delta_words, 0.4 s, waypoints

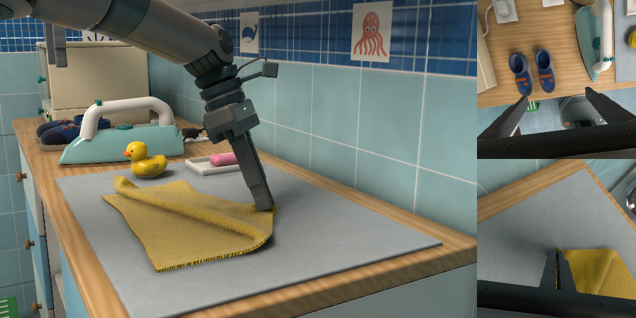R 40 267 772, 35 92 -14, -27 -5 -96, 4. L -444 66 1248, 0 100 0, 45 0 -89, 128. Camera 287, 0 25 97, 100 1 0

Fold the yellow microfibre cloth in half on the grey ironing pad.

R left 20 up 70 near 20 tipaway 2 cw 10 tipright 3 close 4 L right 0
